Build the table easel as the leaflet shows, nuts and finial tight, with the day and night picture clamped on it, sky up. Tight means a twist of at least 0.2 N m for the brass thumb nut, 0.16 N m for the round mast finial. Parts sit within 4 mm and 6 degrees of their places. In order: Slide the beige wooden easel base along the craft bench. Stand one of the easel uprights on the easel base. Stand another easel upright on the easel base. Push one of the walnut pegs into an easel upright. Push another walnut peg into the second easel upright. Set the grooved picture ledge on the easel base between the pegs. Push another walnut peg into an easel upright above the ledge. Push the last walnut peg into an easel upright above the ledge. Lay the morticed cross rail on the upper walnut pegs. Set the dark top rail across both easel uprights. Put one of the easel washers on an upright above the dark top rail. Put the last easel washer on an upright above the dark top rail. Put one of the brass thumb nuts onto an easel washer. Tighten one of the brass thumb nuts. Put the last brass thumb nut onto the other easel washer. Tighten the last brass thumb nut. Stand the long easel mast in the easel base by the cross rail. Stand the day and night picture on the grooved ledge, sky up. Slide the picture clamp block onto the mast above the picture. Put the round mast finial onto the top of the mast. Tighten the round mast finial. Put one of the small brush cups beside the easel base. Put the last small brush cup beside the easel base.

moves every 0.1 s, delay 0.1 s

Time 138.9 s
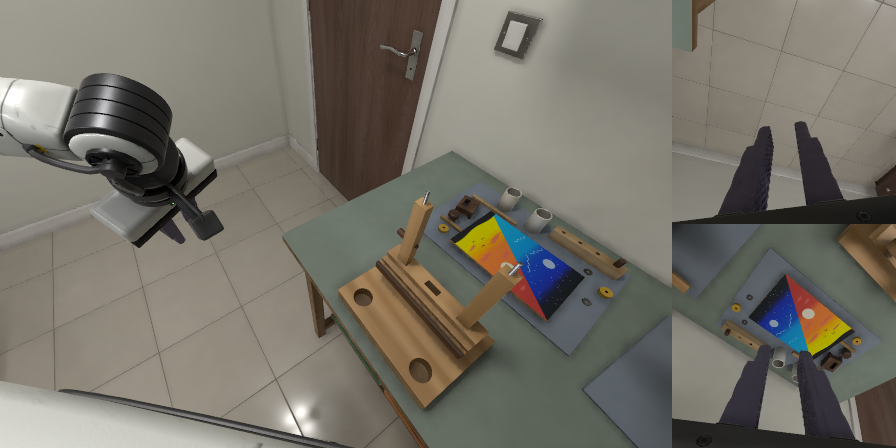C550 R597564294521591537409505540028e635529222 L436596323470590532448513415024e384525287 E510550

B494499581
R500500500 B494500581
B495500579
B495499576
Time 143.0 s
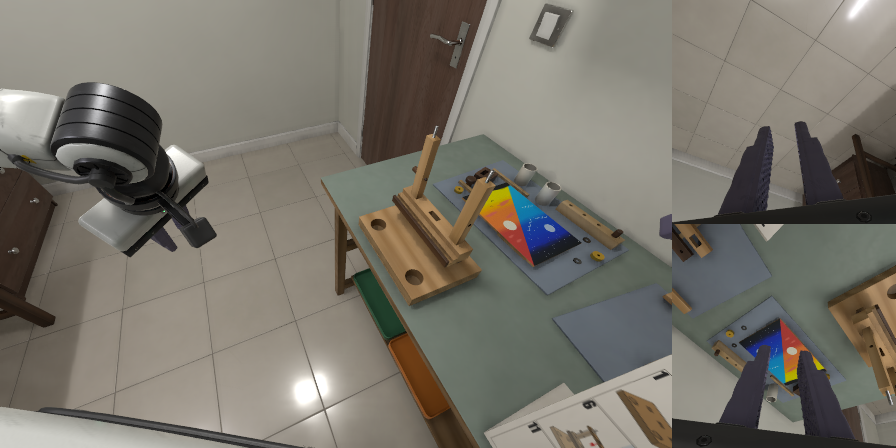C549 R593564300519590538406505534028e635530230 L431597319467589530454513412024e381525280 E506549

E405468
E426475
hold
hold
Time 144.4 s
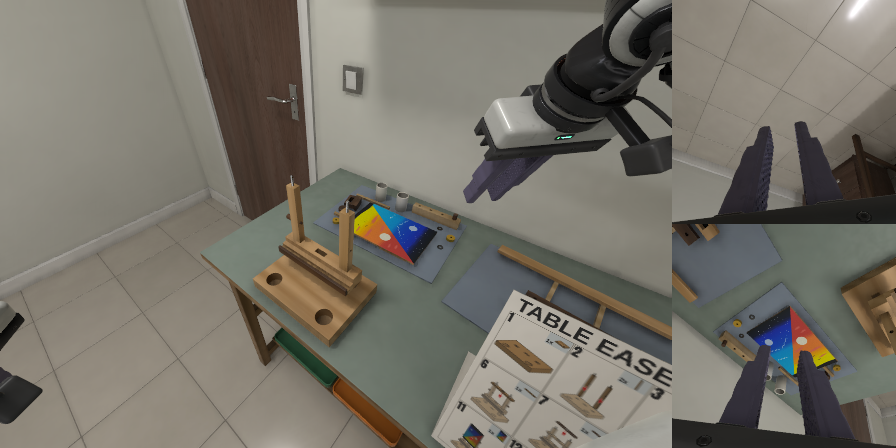C540 R558568346500589545401505491028e623535288 L399600278457589513498513401024e371528222 E480540

R529514559508503500500
R529518557508503501500
R528523555508503501500
R527529553508504500500
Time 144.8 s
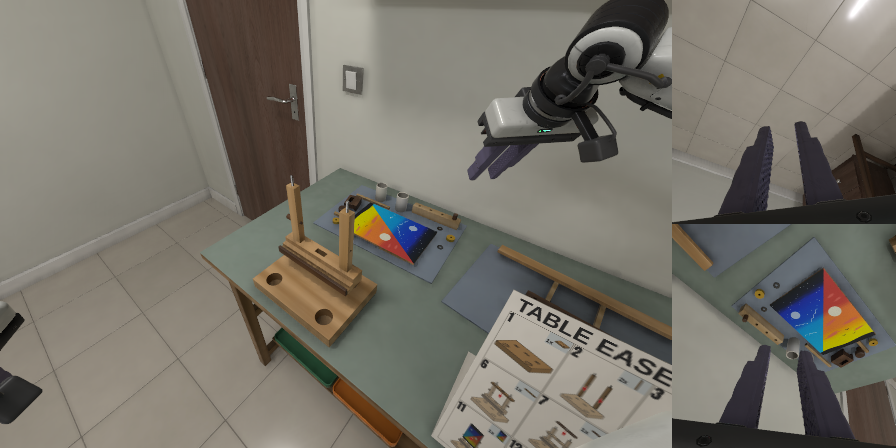C540 R571574371502585553400504496028e624538287 L399600278457589513498513401024e371528222 E480540

R527534550509504500500
R526538547509504501500
R525541544509504501500e495504506
R522546540509504501500
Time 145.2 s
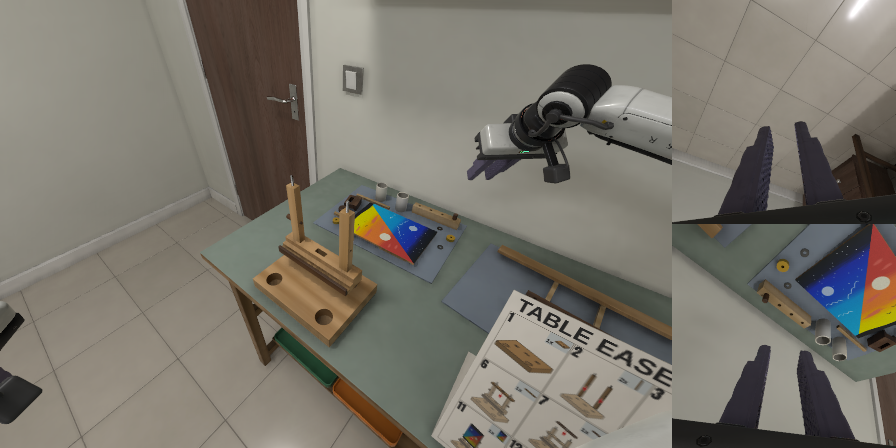C540 R583588393504578562400504502028e622541290 L399600278457589513498513401024e371528222 E480540

R519549534509504501500
R515556525509504501500
R512559517508504501500
R508559514507503501500
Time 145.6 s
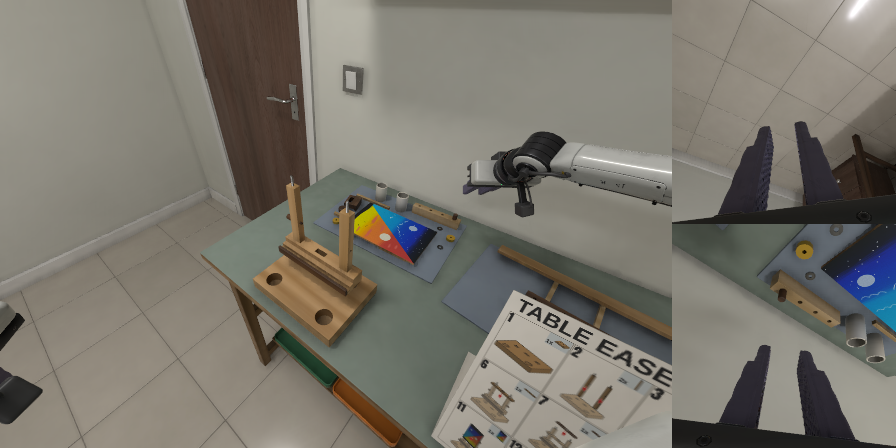C540 R592610408508570571400502509028e619545295 L399600278457589513498513401024e371528222 E480540

R506554515506502501500
R504541516
R502526516
R500512510
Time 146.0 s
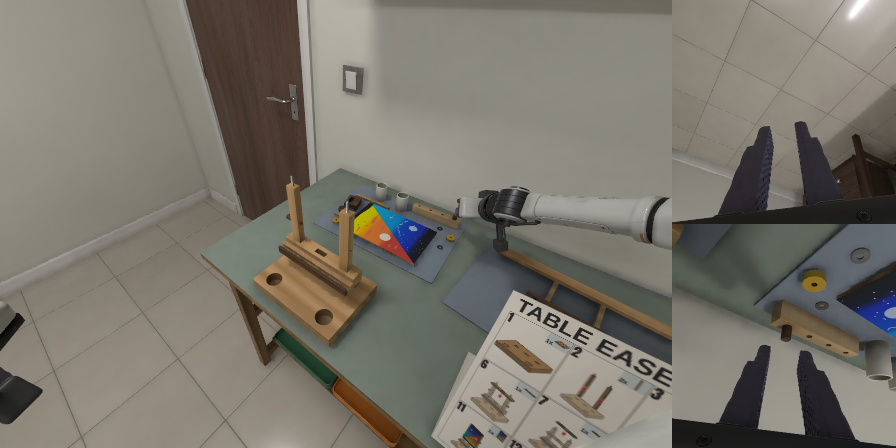C540 R595632415509565576401500512028e612554301 L399600278457589513498513401024e371528222 E480540

hold
R500500500
hold
R500501502
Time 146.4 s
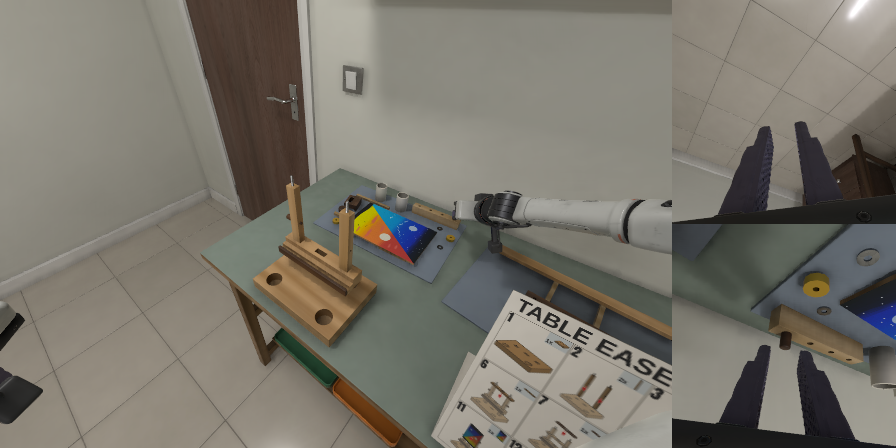C540 R595635418509565576401500512028e609555304 L399600278457589513498513401024e371528222 E480540

R500506508501500500500
R501511514
R501514517500501500500
R502514516
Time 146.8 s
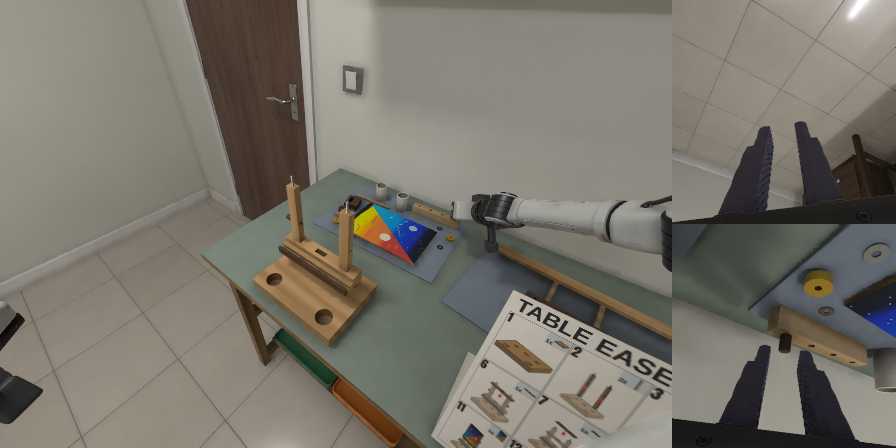C540 R595639422509564576401500513028e605558306 L399600278457589513498513401024e371528222 E480540

R501512514
R501509511
R501505507
hold
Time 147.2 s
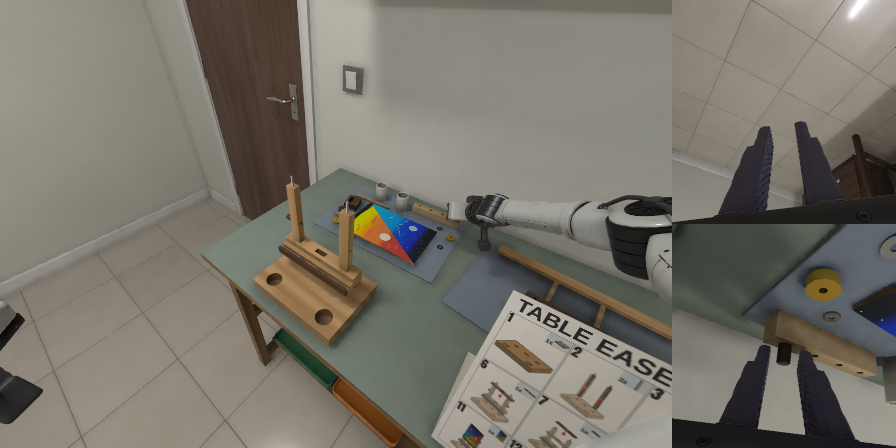C540 R596644427510564576401500513028e596562311 L399600278457589513498513401024e371528222 E480540

hold
R500500499500500500472
R500500500
hold
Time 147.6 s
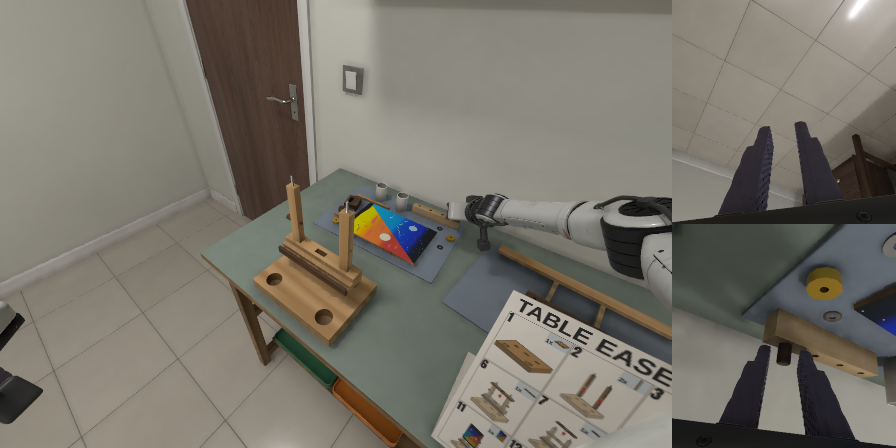C540 R596644428510564576401500513028e595562312 L399600278457589513498513401024e371528222 E480540

hold
hold
hold
hold
hold
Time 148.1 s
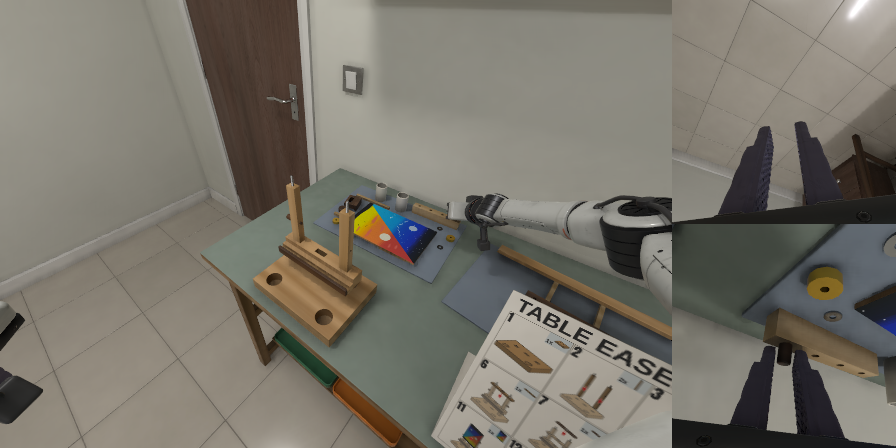C540 R596644428510564576401500513013e595562312 L399600278457589513498513401024e371528222 E480540

hold
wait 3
R500489500e505490500
R500478500e510482498
R500471499500500500500
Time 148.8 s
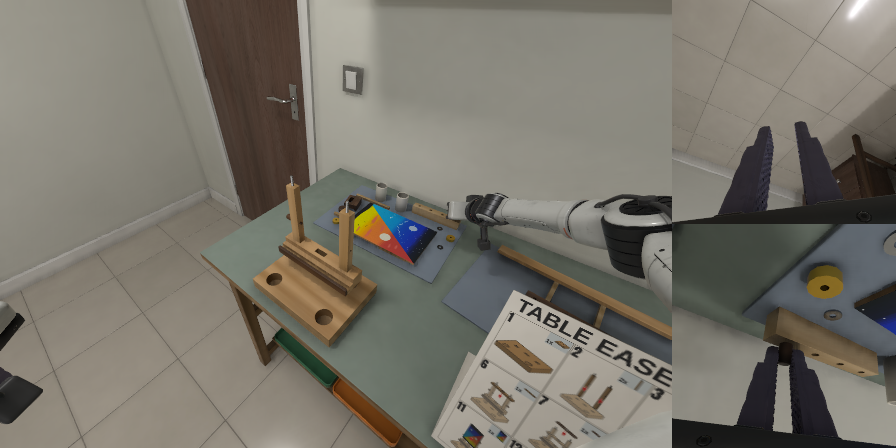C540 R596642428510564576401500513013e596561312 L399600278457589513498513401024e371528222 E480540

R499469498
R494465494496500504500
R488463487492501510500
R478467475485503518500
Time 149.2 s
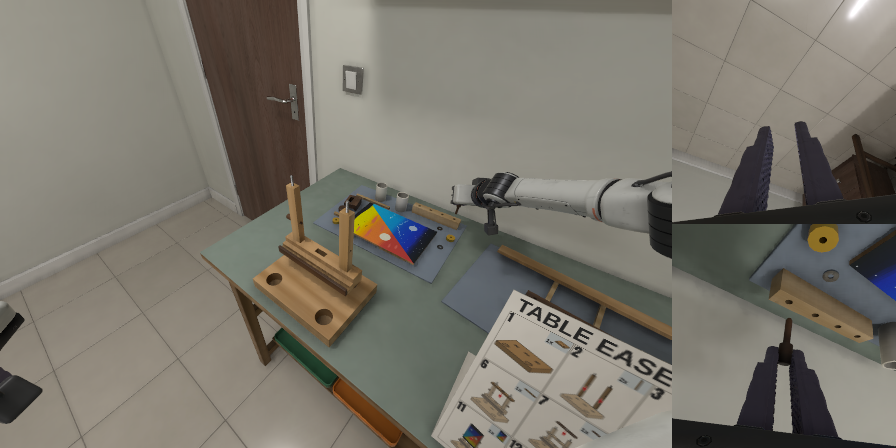C540 R595628427509566575401498514013e602551309 L399600278457589513498513401024e371528222 E480540

R467473466480503524500
R461475462477503527500
R460474461477503528500
R460473460477503529500
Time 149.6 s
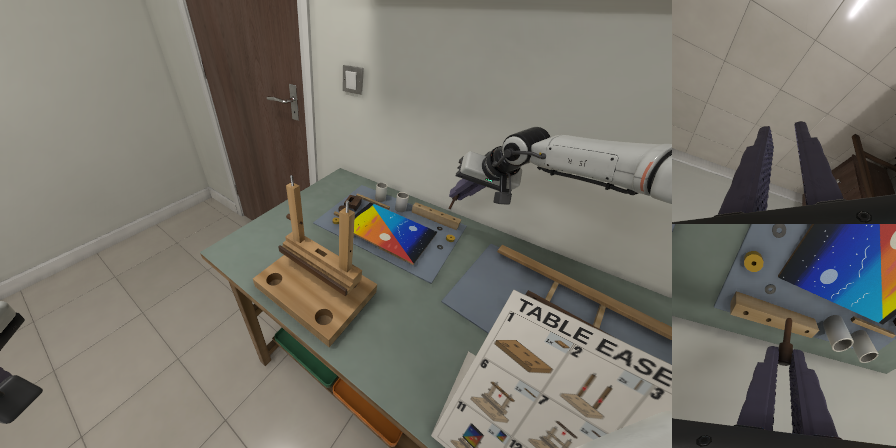C540 R583615413488583555407471523013e609544305 L399600278457589513498513401024e371528222 E480540

R460472460476503529500
R461471459475503528500
R462472457475503527500
R466475453474504525500
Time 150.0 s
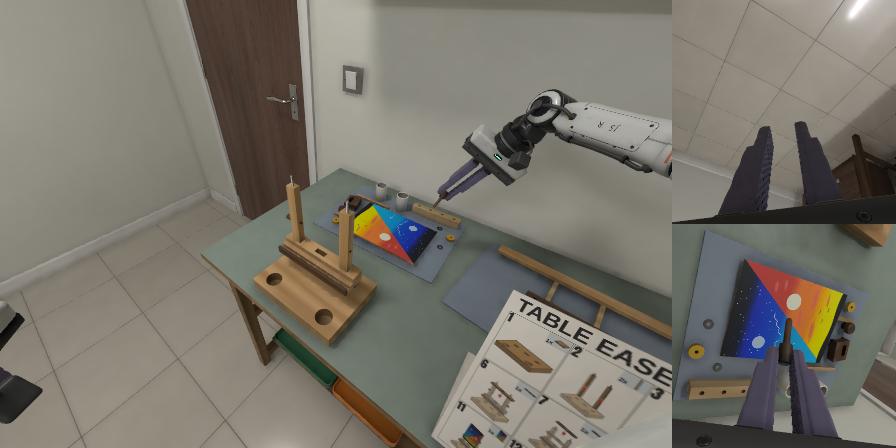C540 R566603396454585527426447542013e610542304 L399600278457589513498513401024e371528222 E480540

R470479449473505523500
R475485445472505519500e513502488 Le500500500
R479490443470505515500e513502486
R478490446467506514500e509505490
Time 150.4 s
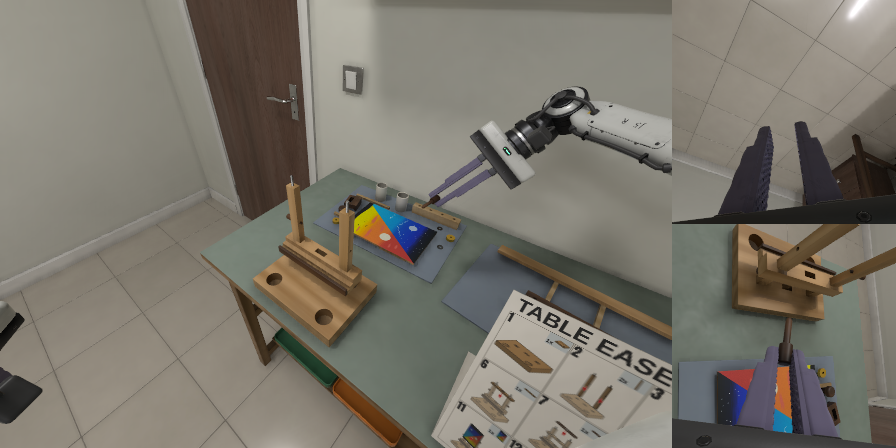C540 R553594374429571500448448568013e614543300 L399600278457589513498513401024e371528222 E480540

R475488452464507514500e506506495
R470482463462508514500e500506500
R467479473461509514500e497506504
R465478482461510514500
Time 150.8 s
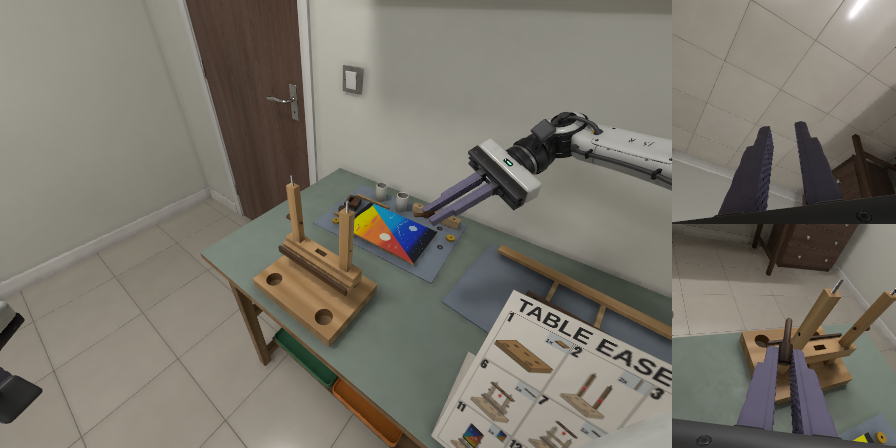C540 R542587353415548477465482592013e617545296 L399600278457589513498513401024e371528222 E480540

R465480487461512513500
R469491490460512509500
R475504492459512505500
R482520493459511500500
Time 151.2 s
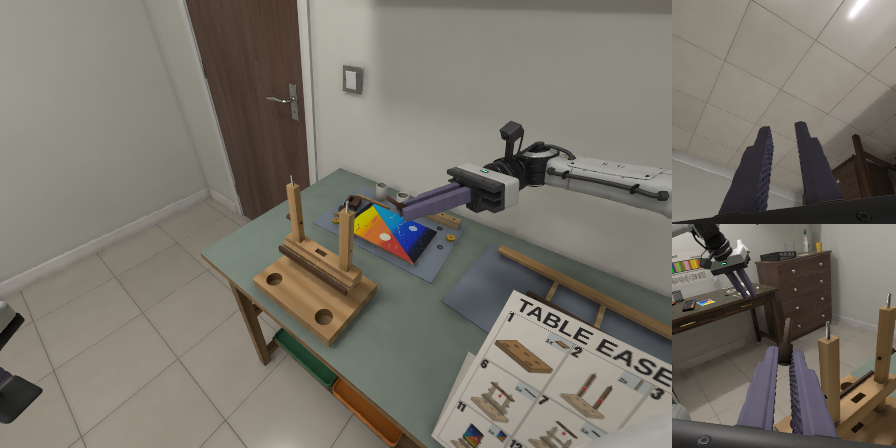C540 R527580347405517473480534592013e616548297 L399600278457589513498513401024e371528222 E480540

R489532493459510495500
R495543494461508491500e497505503
R499549495464506490500
R497549497466505490500
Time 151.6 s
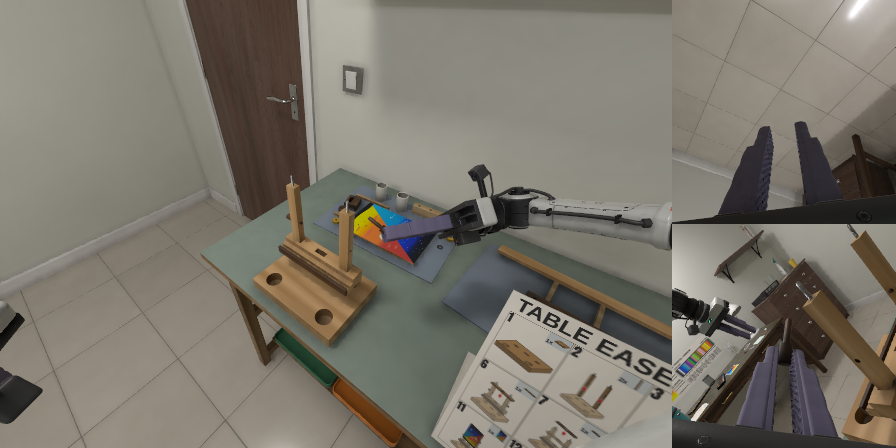C540 R521593344402508481495583556013e616552297 L399600278457589513498513401024e371528222 E480540

R494545501469504490500
R489529507480502493500
R485513511491501496500
R489504508
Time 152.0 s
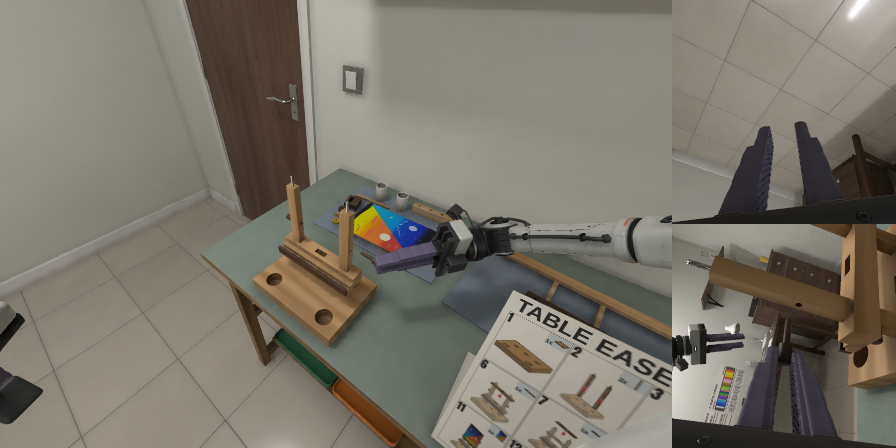C540 R518611344402512482509598515013e610557303 L399600278457589513498513401024e371528222 E480540

hold
hold
hold
hold
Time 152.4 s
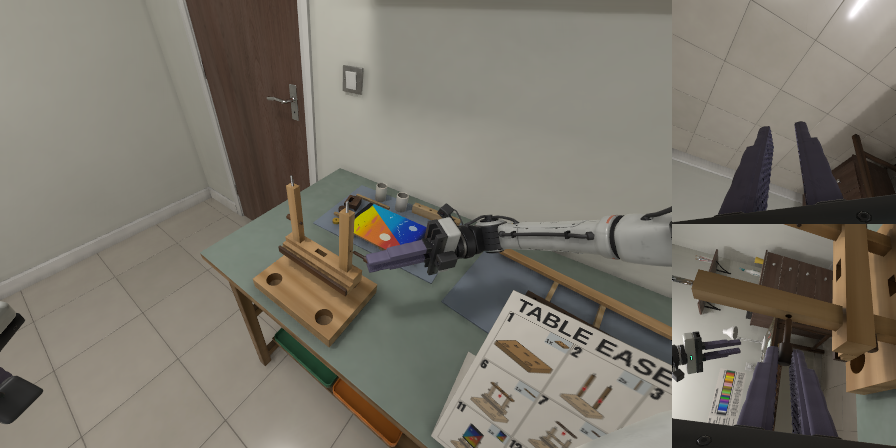C540 R516612346403513482511599513013e608558304 L399600278457589513498513401024e371528222 E480540

R500500500500499499500
R500499501
R498499502500499499500
R496500503
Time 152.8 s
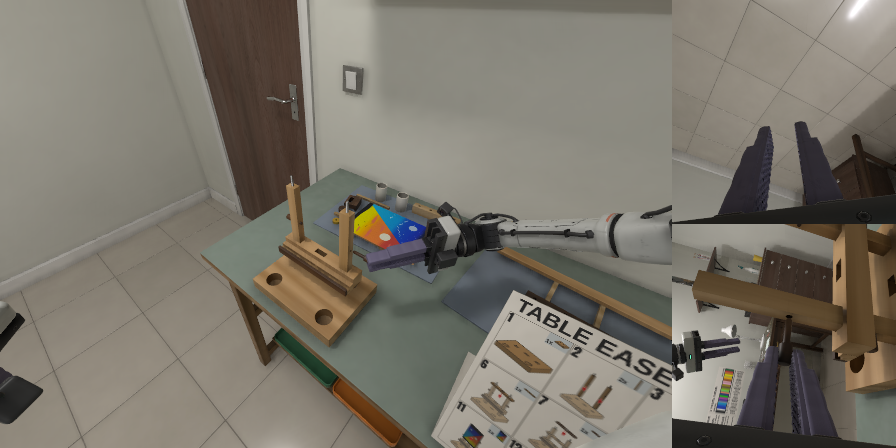C540 R516612347403514481512598513013e607558305 L399600278457589513498513401024e371528222 E480540

R496500503
R496500504
R495500504
R495501504
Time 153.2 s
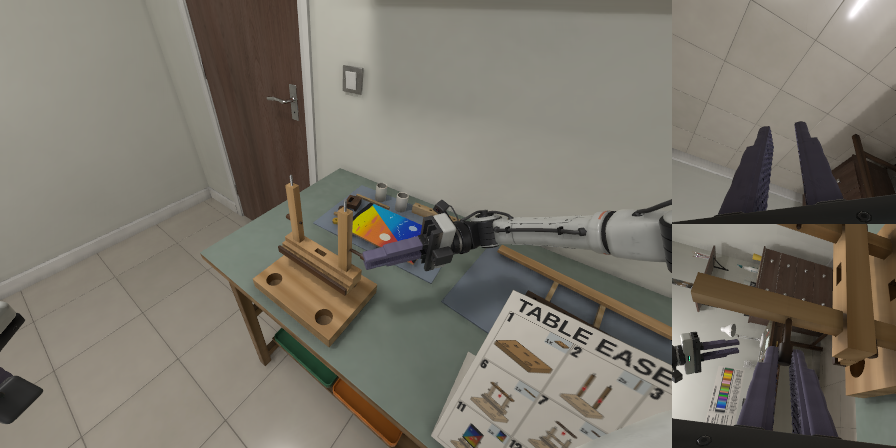C540 R514612348403514480512598513013e606558306 L399600278457589513498513401024e371528222 E480540

R494501505
R500500500
hold
hold
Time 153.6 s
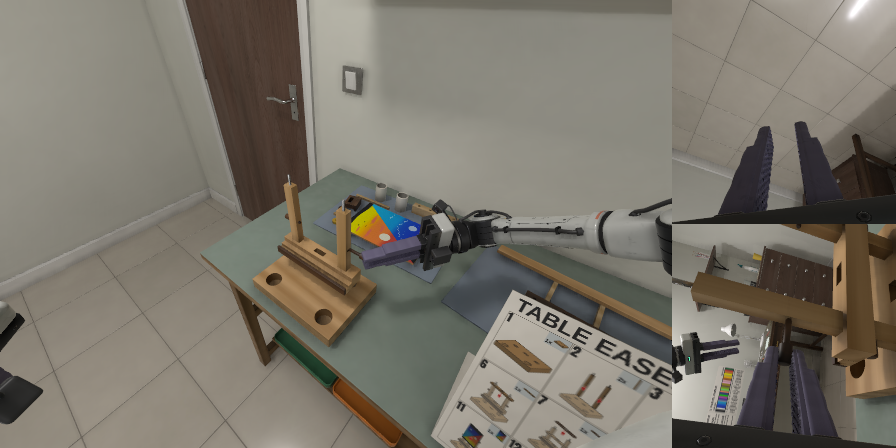C540 R514612348403515481512598513013e605558306 L399600278457589513498513401024e371528222 E480540

hold
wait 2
R503500497
R507500494
R506501495
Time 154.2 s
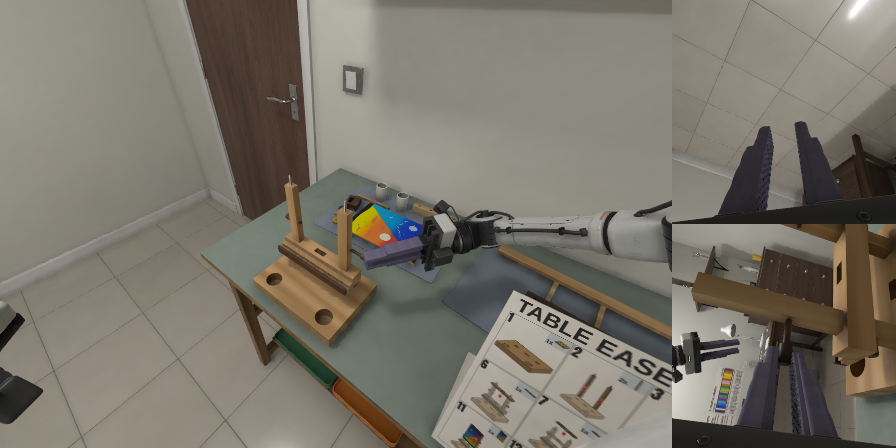C540 R515612347403515481512598513013e606558306 L399600278457589513498513401024e371528222 E480540

hold
hold
R500500500
hold
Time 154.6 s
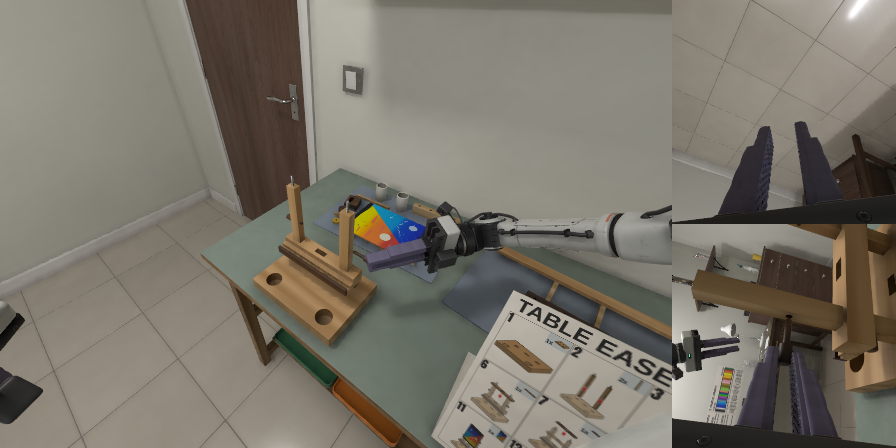C540 R516612346403515481512598513013e607558305 L399600278457589513498513401024e371528222 E480540

R500500500500498500500
R500500501499497500500
R499501502
R497500503500499501500
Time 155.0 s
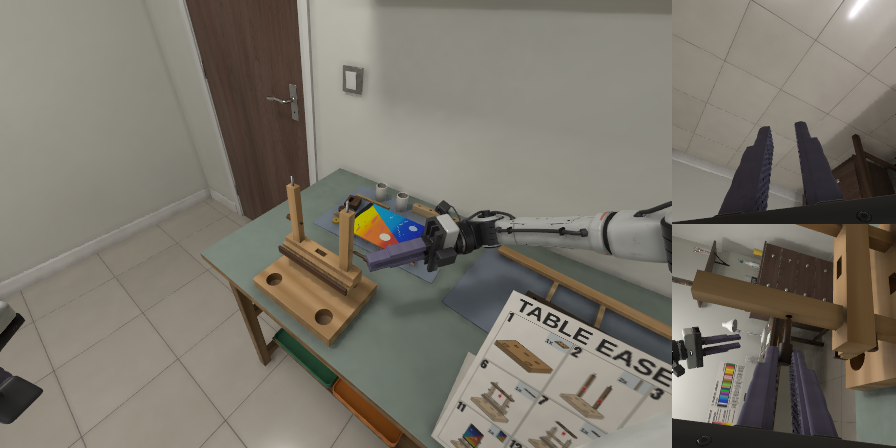C540 R516612347404514478512598513013e606558306 L399600278457589513498513401024e371528222 E480540

R496500503
R496500503
R496500504
R496500504
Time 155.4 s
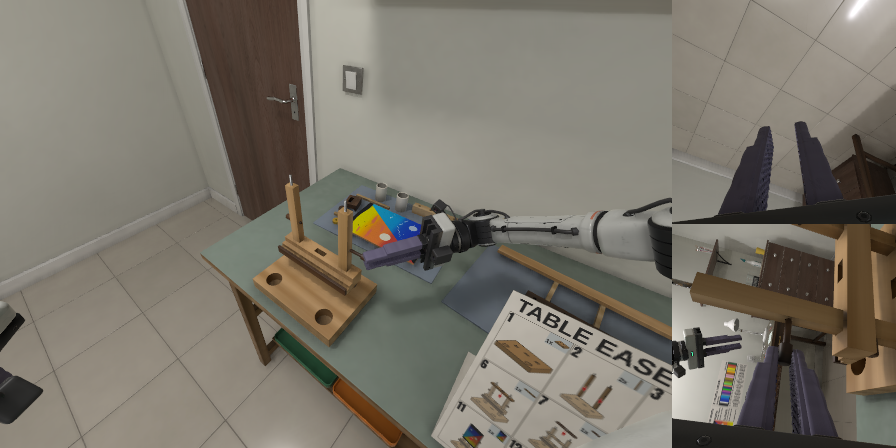C540 R514612348404514477511599513013e604559307 L399600278457589513498513401024e371528222 E480540

R495500503
R494500504
R500500500
hold
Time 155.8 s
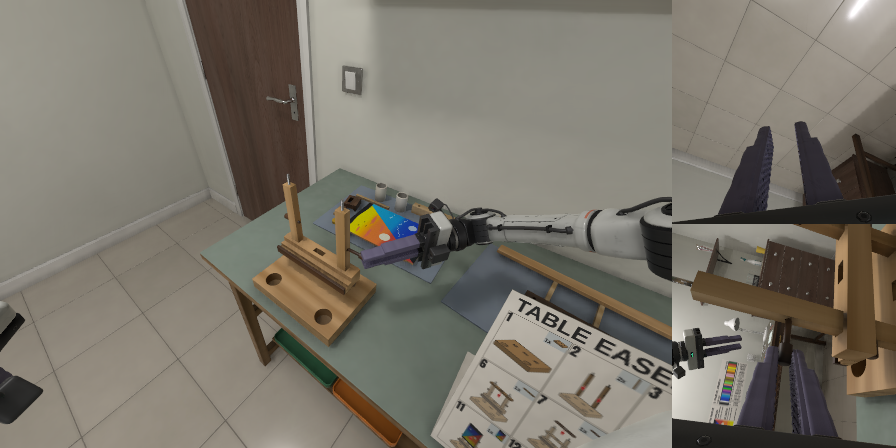C540 R513612349404513477511599513013e602560308 L399600278457589513498513401024e371528222 E480540

hold
hold
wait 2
R503500497
R507500494
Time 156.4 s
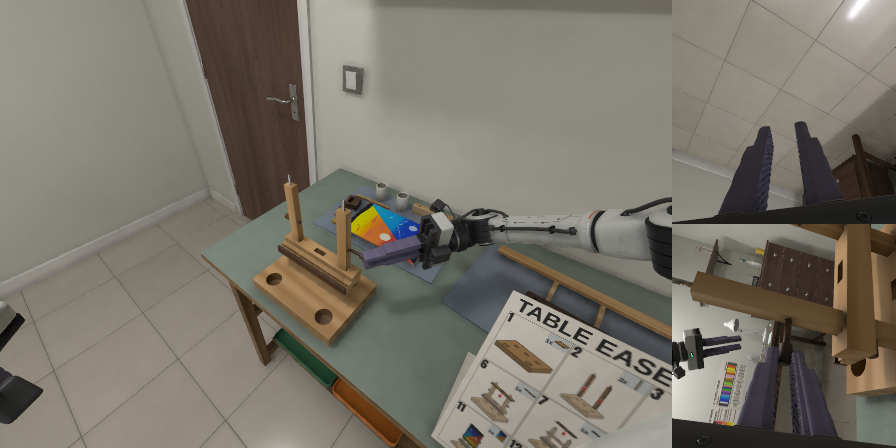C540 R514612348404514477511599513013e604559307 L399600278457589513498513401024e371528222 E480540

R506501495
hold
hold
hold
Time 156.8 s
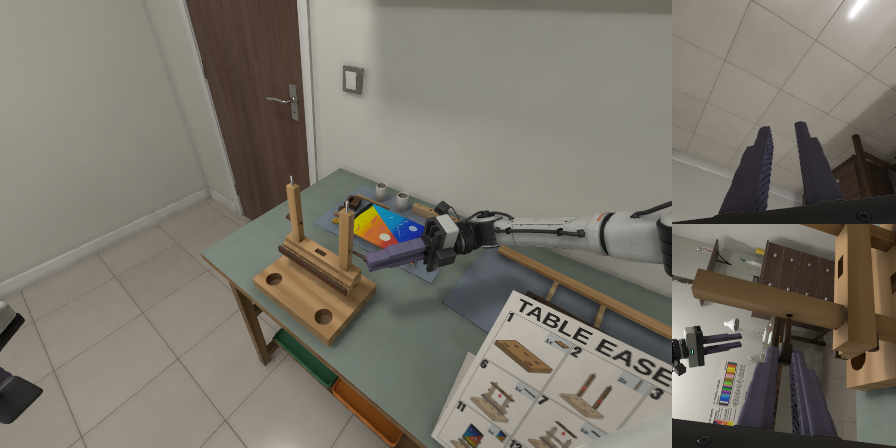C540 R516612347404514478511599513013e605559306 L399600278457589513498513401024e371528222 E480540

R500500500500500499500
R499500499
R498501500
R497501502
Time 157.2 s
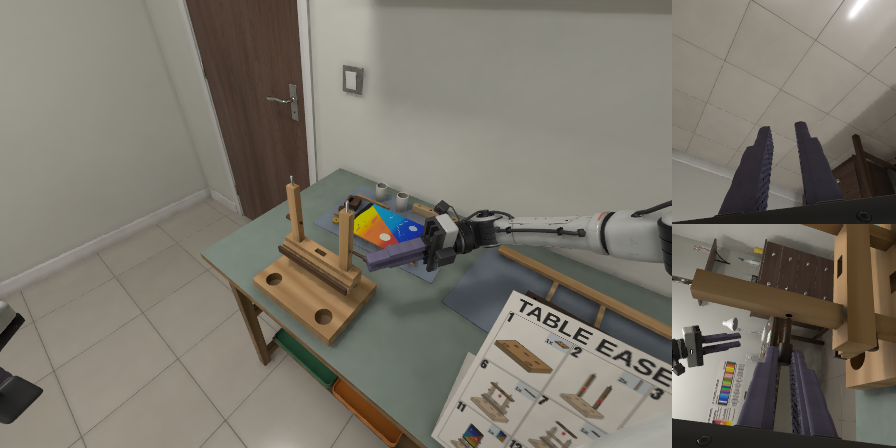C540 R515612346404514477512598513013e606559306 L399600278457589513498513401024e371528222 E480540

R496500503
R495499504
R495499504
R495500504
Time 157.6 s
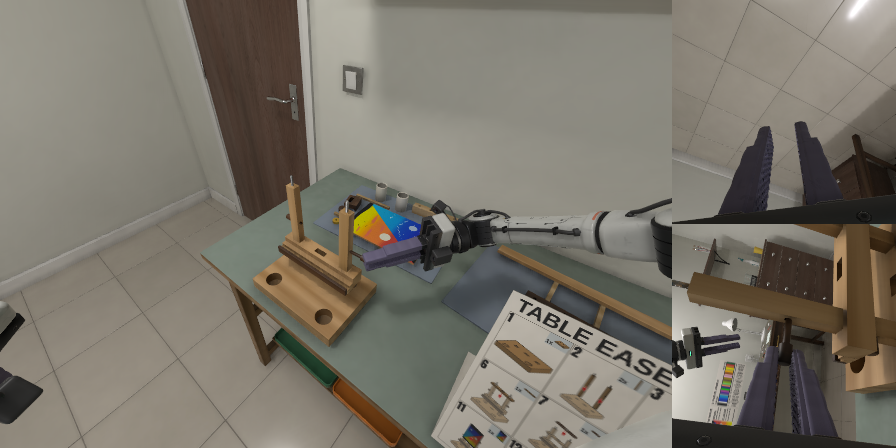C540 R514612347404514477512598513013e604559307 L399600278457589513498513401024e371528222 E480540

R496501504
R496501504
R495501504
R495501504
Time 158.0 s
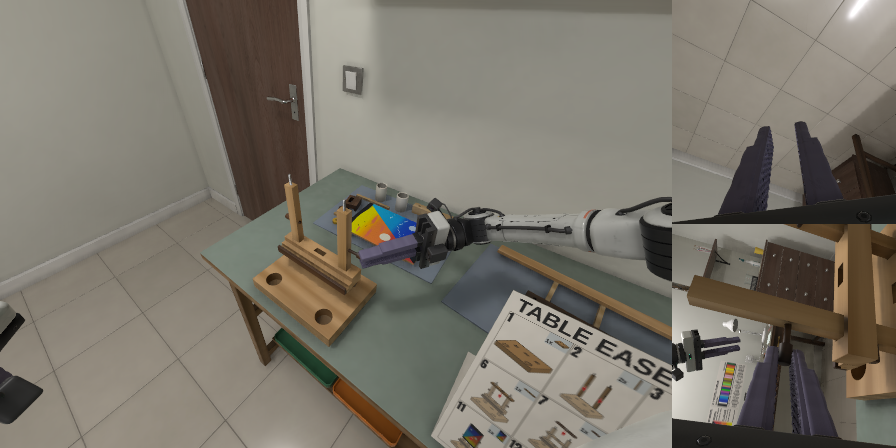C540 R512612349404514477511598513013e602560308 L399600278457589513498513401024e371528222 E480540

R495501504
R496501504
R495501504
R495501504
